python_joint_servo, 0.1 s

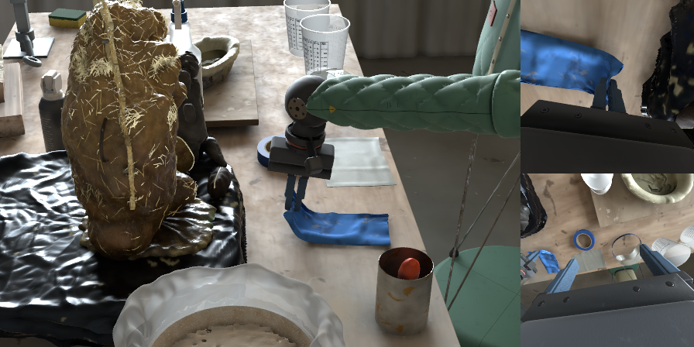R joints 113 20 -87 95 113 -98 77, 701 81 352, 0 0 -100, 0 -100 0, 110. L joints -39 107 31 119 93 -69 122, 651 485 57, 14 -2 -99, 98 -12 14, 6. Torso joints 520. Camera 761 1794 911, -3 -86 -52, -100 5 -1
right.servo_j([1.981, 0.354, -1.522, 1.658, 1.967, -1.717, 1.344])
right.gripper.move(0.110)
left.servo_j([-0.681, 1.872, 0.545, 2.070, 1.623, -1.198, 2.128])
left.gripper.move(0.006)
torso.move(0.520)

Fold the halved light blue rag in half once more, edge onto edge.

right.servo_j([1.979, 0.353, -1.523, 1.656, 1.966, -1.717, 1.342])
left.servo_j([-0.574, 1.742, 0.534, 2.161, 1.513, -1.234, 2.154])
left.gripper.move(0.000)
